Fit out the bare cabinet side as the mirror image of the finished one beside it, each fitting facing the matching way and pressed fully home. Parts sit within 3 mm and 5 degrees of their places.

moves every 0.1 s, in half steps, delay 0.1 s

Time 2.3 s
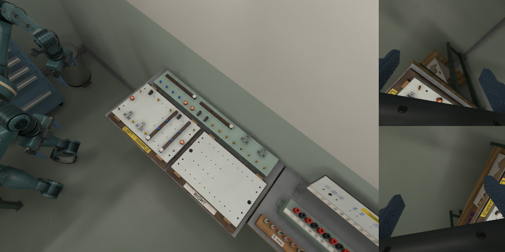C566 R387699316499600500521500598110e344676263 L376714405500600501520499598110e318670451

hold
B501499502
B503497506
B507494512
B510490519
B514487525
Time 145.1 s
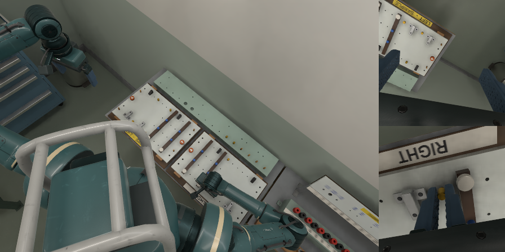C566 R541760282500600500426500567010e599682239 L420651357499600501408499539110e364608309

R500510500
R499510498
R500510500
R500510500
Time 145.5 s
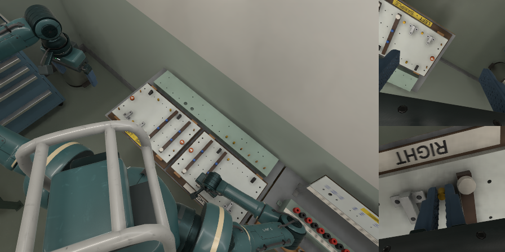C566 R541762282500600500426500567010e598683239 L420651357499600501408499539110e364608309

hold
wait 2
R499504498
R499498498
hold
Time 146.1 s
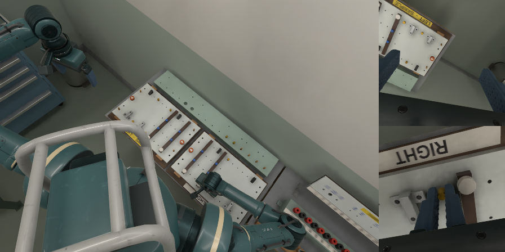C566 R541762282500600500425500567010e598683239 L420651357499600501408499539110e364608309

hold
hold
hold
R499498498500500500514
R499498498500500500509
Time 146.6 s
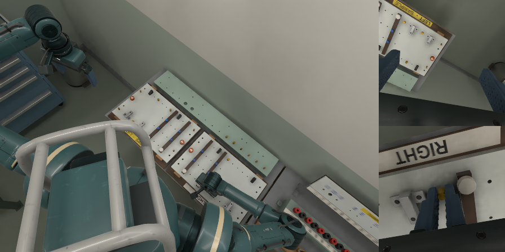C566 R541762282500600500426500567010e598683239 L420651358499600501408499539110e364608309

R500498500
hold
R501488502
R501466502
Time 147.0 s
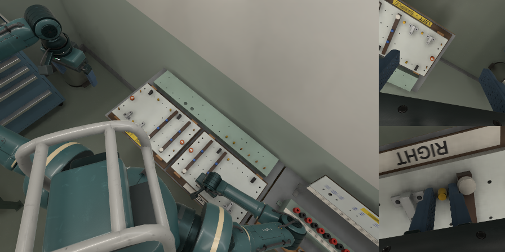C566 R541762282500600500425500567019e598683239 L420651357499600501408499539110e364608309

R510456522500500500504
R527462557
R541478586
R547492597
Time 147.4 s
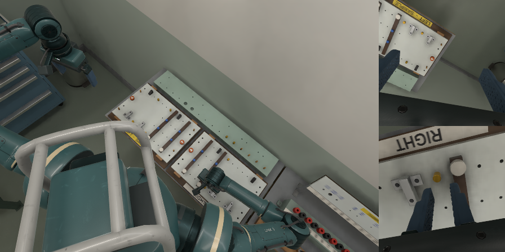C566 R543754287500600500425499567023e599679241 L420651357499600501408499539110e364608309

R547498601
R547498601
R549500600
R549500600
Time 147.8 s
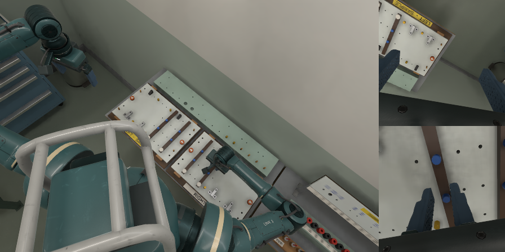C566 R554753309500600500425500567023e598679252 L420651357499600501408499539110e364608309

R547500601
R546500599
R545500595
R544500589
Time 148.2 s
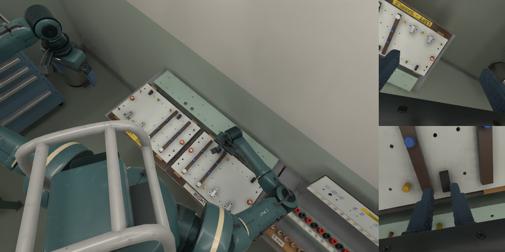C566 R564754331500600500425500567023e593679265 L420651357499600501408499539110e364608309

R535500573
R525500551
R516500530
hold
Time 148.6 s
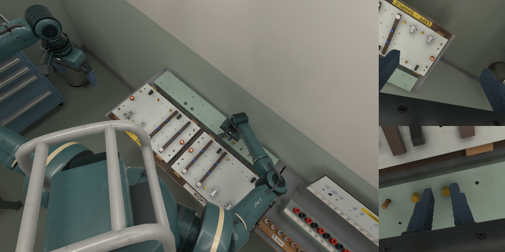C566 R571754347500600500425500566023e587679276 L420651358499600501408499539110e364608309

R499500503500500500500
hold
hold
R500510500
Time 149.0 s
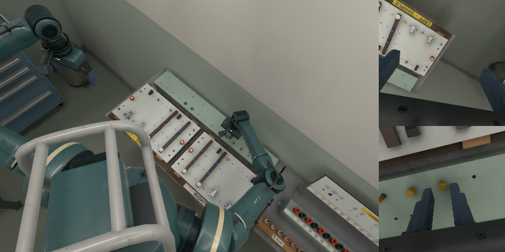C566 R572754349500600500425500566023e586679278 L420651357499600501408499539110e364608309

R502520499
R500526500
R500524500
R500518500
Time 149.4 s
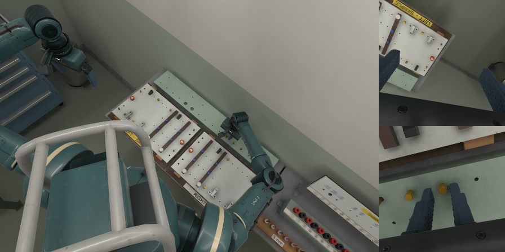C566 R572757349500600500425500567023e585680278 L420651357499600501408499539110e364608309

R500514500
hold
hold
R500500500500500500476
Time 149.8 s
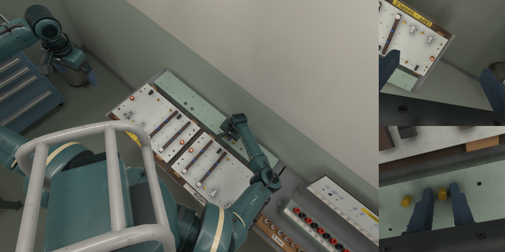C566 R572760349500600500425500567023e584682278 L420651357499600501408499539110e364608309

hold
hold
hold
hold
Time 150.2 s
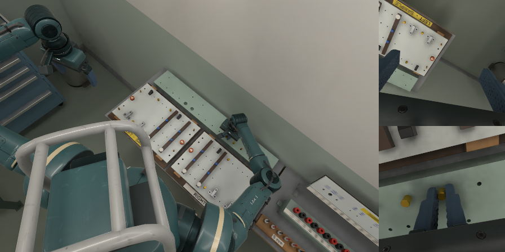C566 R572760349500600500425500567011e584682278 L420651357499600501408499539110e364608309

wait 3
R500480500
R501462494
R511456470
R523462441
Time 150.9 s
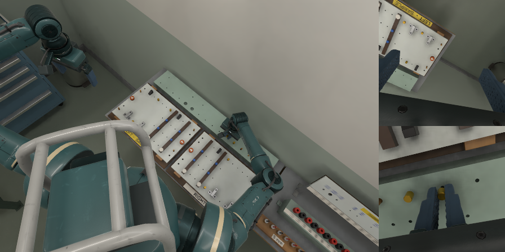C566 R572755348500600500425500566010e588679275 L420651358499600501408499539110e364608309

R532476420
R534494409
R537502405
R537502405
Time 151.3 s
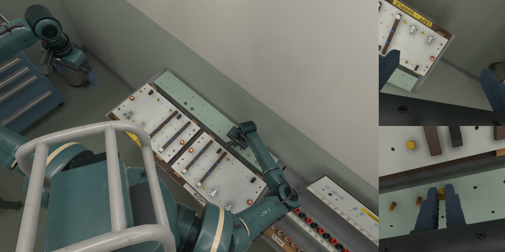C566 R579751333500600501425500567010e596676262 L420651357499600501408499539110e364608309

R538500406
R536502407
R532506415
R526510429
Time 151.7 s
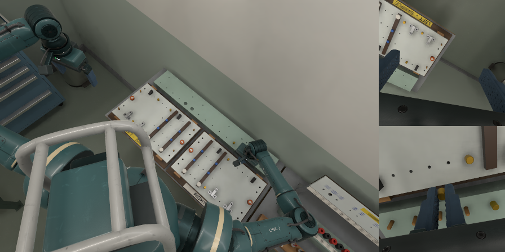C566 R587751312500600500425500567010e602671243 L420651357499600501408499539110e364608309

R517518454
R510524479
R504518495
hold
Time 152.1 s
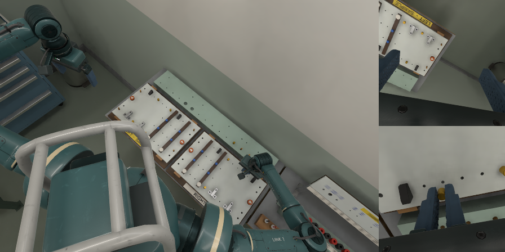C566 R591755301499600500425500567010e603669234 L420651357499600501408499539110e364608309

hold
hold
R499514506
R498528508
R498526504
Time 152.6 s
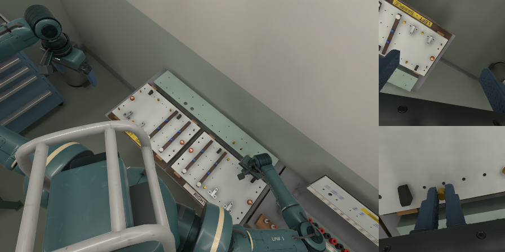C566 R591757302499600500425500567010e603671236 L420651357499600501408499539110e364608309

R500516500
R500512500
R500512500
R500510500
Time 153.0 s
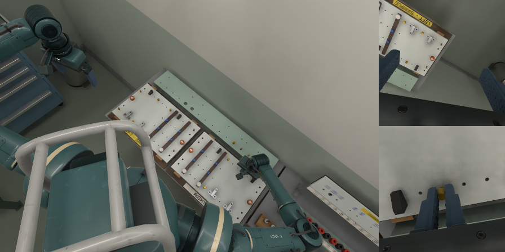C566 R591761302500600500425500567010e602672236 L420651357499600501408499539110e364608309

R500510500
R500510500
R500510500
hold
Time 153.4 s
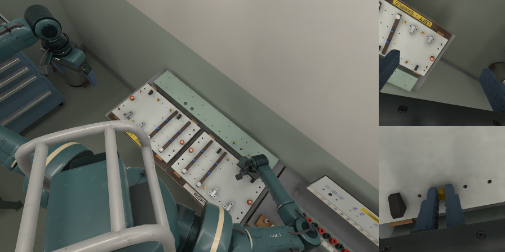C566 R591763302500600500425500567010e602673237 L420651357499600501408499539110e364608309

hold
R500504500
R500498500
hold
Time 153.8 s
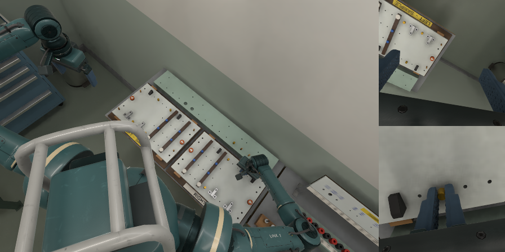C566 R591763302500600500425500567010e602673237 L420651357499600501408499539110e364608309

hold
hold
R500498500500500500515
R500498500500500500509
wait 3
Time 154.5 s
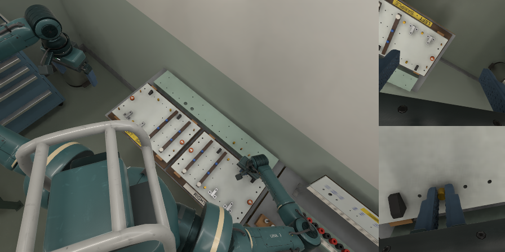C566 R591763302499600500425500567010e602673237 L420651358499600501408499539110e364608309

hold
R500490500
R500474500
R497460514500500500504
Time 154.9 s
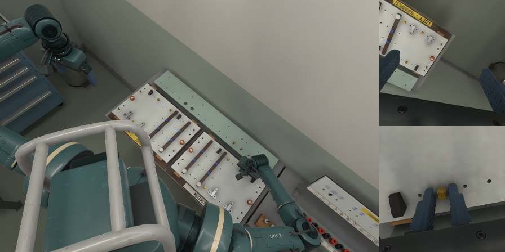C566 R591762302500600500425500567019e602672236 L420651358499600501408499539110e364608309

R489456541
R483468567
R480486584
R478498592
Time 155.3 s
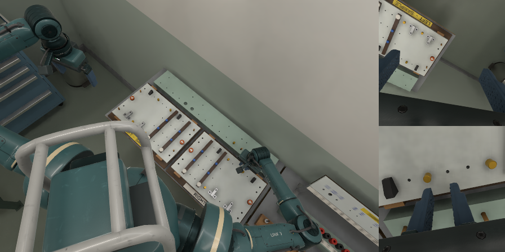C566 R588753312500600500425500567023e601673245 L420651357499600501408499539110e364608309

R477502593
R479502587
R481502578
R487500562
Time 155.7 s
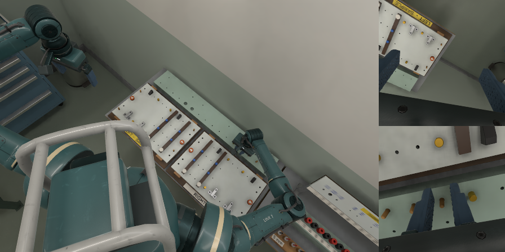C566 R584754330499600500425500567023e597677259 L420651358499600501408499539110e364608309

R491500543
R494500523
R497500509
hold
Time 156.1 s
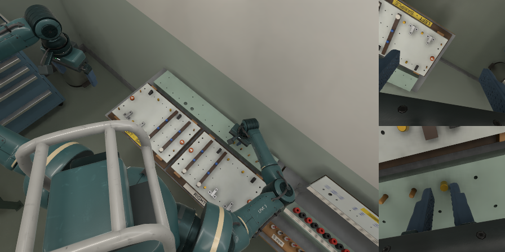C566 R582754340500600500425500567023e592678269 L420651358499600501408499539110e364608309

hold
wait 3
R499502498
hold
hold
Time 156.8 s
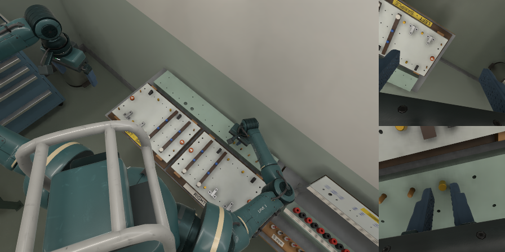C566 R581754340500600500425500566023e592678269 L420651357499600501408499539110e364608309

hold
R500510500
R500520500
R500526500
R501524502
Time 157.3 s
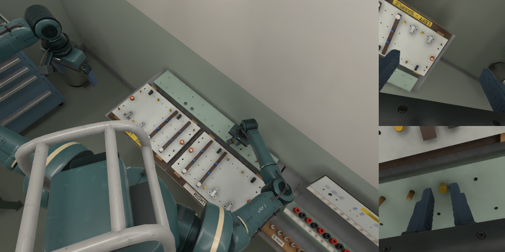C566 R581757340500600500425500566023e591680269 L420651357499600501408499539110e364608309

R501518502
R498514501
hold
hold
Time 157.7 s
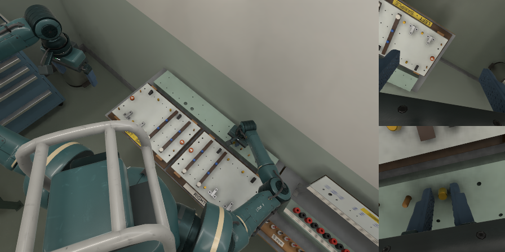C566 R581760340500600500425500567023e590681270 L420651357499600501408499539110e364608309

hold
R500500500500500500476
hold
hold
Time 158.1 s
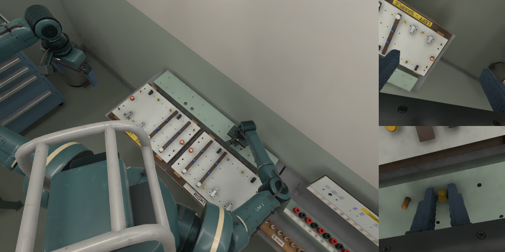C566 R581761340500600500425500566013e590681270 L420651357499600501408499539110e364608309

hold
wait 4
R500478500
R498460494
R490456464
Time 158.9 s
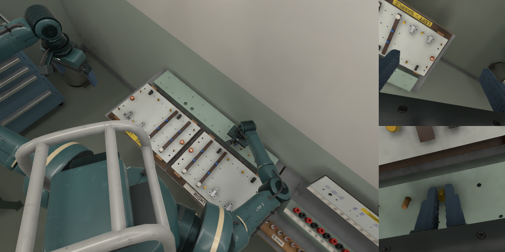C566 R581759340500600500425500566010e590680269 L420651358499600501408499539110e364608309

R479466430
R474482409500500500500
R469496402
R467504399
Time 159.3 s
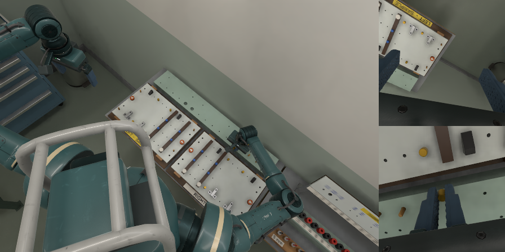C566 R578751328500600501425500566010e597676258 L420651357499600501408499539110e364608309

R469504398
R469502398
R467502399
R467502399
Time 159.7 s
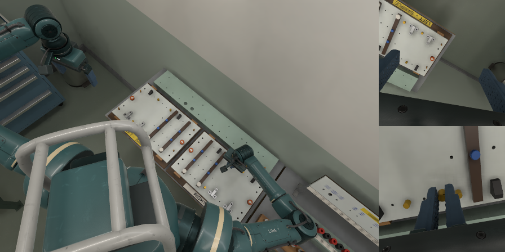C566 R570752303500600501425500566010e602672237 L420651357499600501408499539110e364608309

R470502399
R470502399
R468502401
R471506408
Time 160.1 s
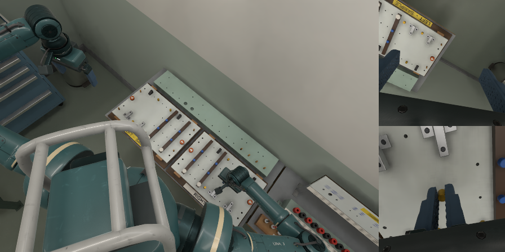C566 R564752283500600500425499567010e603668226 L420651357499600501408499539110e364608309

R476510422
R484518448
R493524476
R497518492
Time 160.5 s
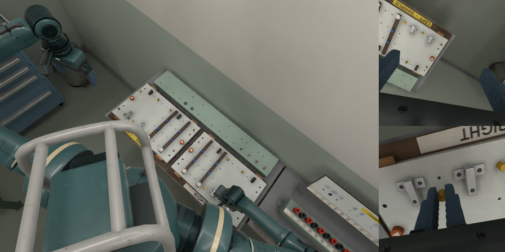C566 R559754267500600500426499567010e602664217 L420651357499600501408499539110e364608309

hold
hold
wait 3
R501500502
hold
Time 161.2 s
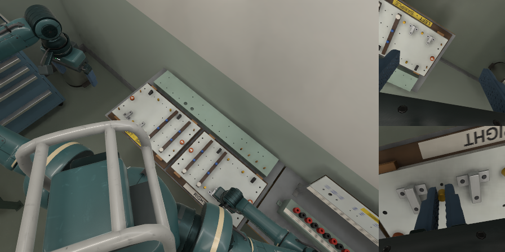C566 R558756266499600500426500567010e602665217 L420651357499600501408499539110e364608309

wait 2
R500510500
R499520498
R499520498
R500514500
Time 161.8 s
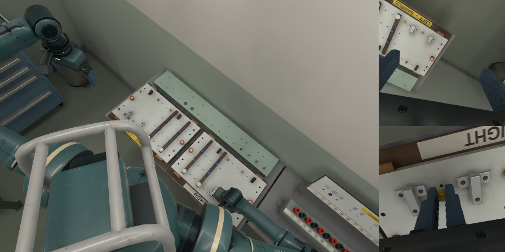C566 R558758266499600500425500567010e602666218 L420651357499600501408499539110e364608309

R500512500
R499512498
R499510498
R500510500
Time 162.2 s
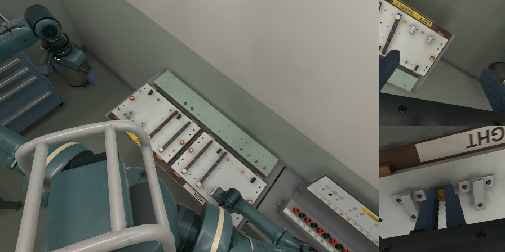C566 R558761266500600500426500567010e602667218 L420651357499600501408499539110e364608309

R501510502
R500510500
hold
hold
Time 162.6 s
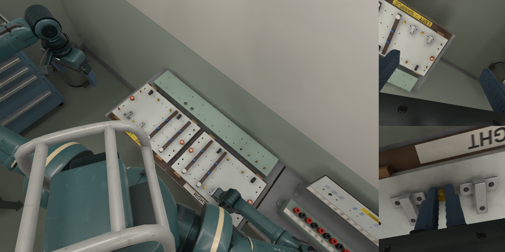C566 R558762266499600500426500567010e602668219 L420651357499600501408499539110e364608309

hold
R500502500
R500498500
hold
hold
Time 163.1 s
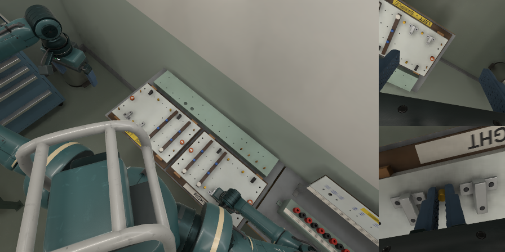C566 R558762266499600500426499567010e602668219 L420651358499600501408499539110e364608309

R500498500500500500515
R500498500500500500509
hold
hold
R500496500
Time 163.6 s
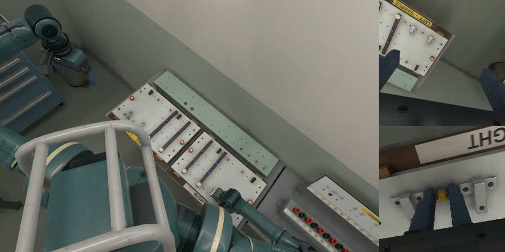C566 R558762266499600500426499567019e602668218 L420651357499600501408499539110e364608309

R500478500
R505458507500500500504
R519458538
R535468573e507498532
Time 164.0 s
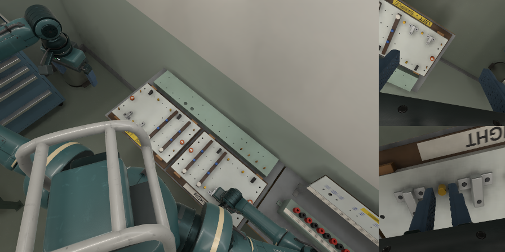C566 R559757266499600500426499567019e602665217 L420651357499600501408499539110e364608309

R544484593
R549494600
R548500598
R549500600
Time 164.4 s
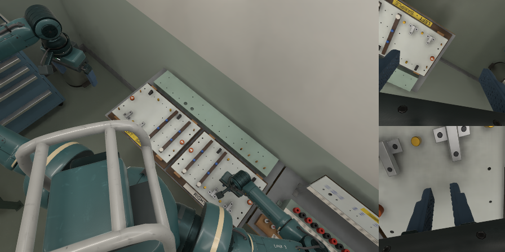C566 R569753287499600500425500567023e603669229 L420651358499600501408499539110e364608309

R549500600
R549500600
R549500597
R549500597
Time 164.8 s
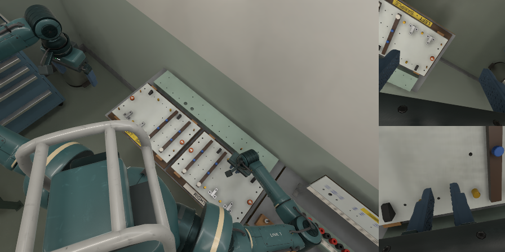C566 R580754309499600500425500567023e601674244 L420651358499600501408499539110e364608309

R546500592
R540500584
R530500562
R520500540
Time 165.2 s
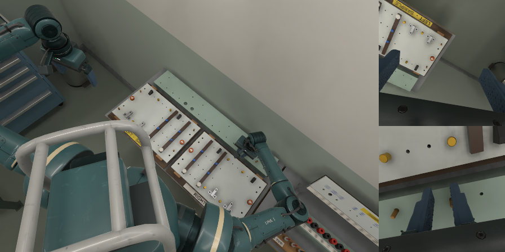C566 R589754328499600500425500566023e597676258 L420651358499600501408499539110e364608309

R511500519
hold
hold
hold
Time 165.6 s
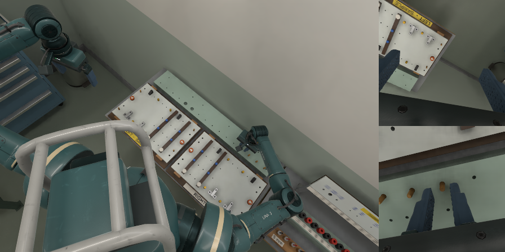C566 R591754332500600500425500566023e596676261 L420651357499600501408499539110e364608309

hold
hold
R501502497
hold
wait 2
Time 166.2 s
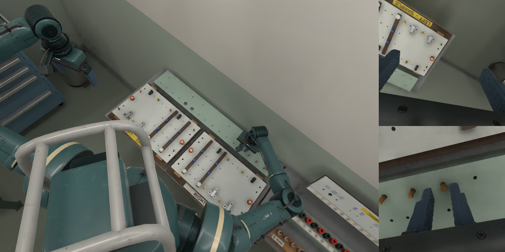C566 R591754332500600500425500566023e596676260 L420651357499600501408499539110e364608309

R500508500
R500518500
R500524500
R500524500
R500518500
